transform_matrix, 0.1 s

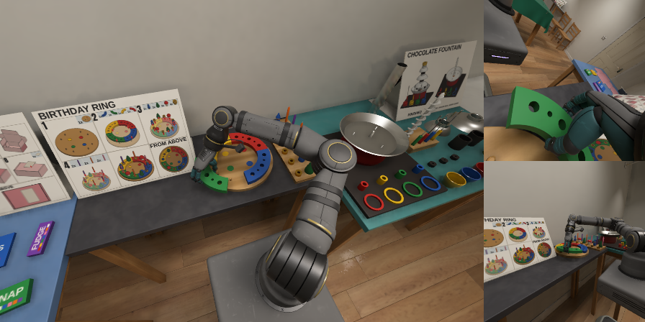R 409 126 70, 2 1 -100, -39 92 0, 44, tips 13 9 104, 18 65 105, 3 66 105. Base. Camera 12 134 617, 60 -20 -78, -32 -95 0
matrix: -0.921 -0.390 0.016 0.409 -0.389 0.921 0.007 0.126 -0.017 0.000 -1.000 0.070; gripper: 0.044; thumb: 0.013 0.009 0.104; index: 0.018 0.065 0.105; middle: 0.003 0.066 0.105
base: 0.000 0.000 0.000

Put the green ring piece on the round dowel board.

matrix: -0.822 -0.569 0.004 0.411 -0.569 0.822 0.003 0.093 -0.005 0.000 -1.000 0.069; gripper: 0.029; thumb: 0.013 0.031 0.101; index: 0.018 0.052 0.102; middle: 0.003 0.057 0.103
